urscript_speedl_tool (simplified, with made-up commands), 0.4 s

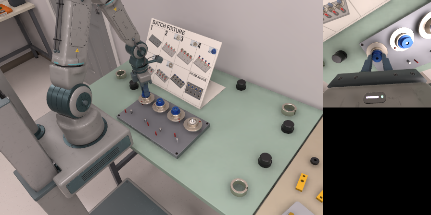R -169 771 939, -1 100 0, 39 1 -92, 28. Base. Camera 850, -8 68 73, 99 12 0

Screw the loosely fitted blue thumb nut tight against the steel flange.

speedl(in_tool([0.000, 0.000, 0.000, 0.01, 0.00, 2.24]), a=5)
rq_move(255)
set_base([0.000, 0.000, 0.000])
